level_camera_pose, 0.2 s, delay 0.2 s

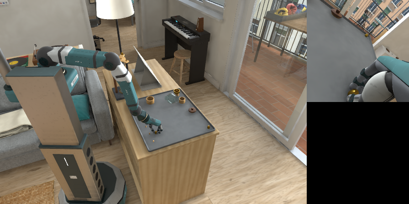R -19 1068 1038, 5 100 0, 100 -5 -6, 9, tips 15 32 124, 22 55 126, 4 57 125. Base. Camera 1094, -2 62 79, 100 4 0
R495767509505600500600495494009t500500500i500500500m500500500 B500500500

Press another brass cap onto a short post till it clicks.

R495765509505600500600495494000t501518495i498489496m501496498
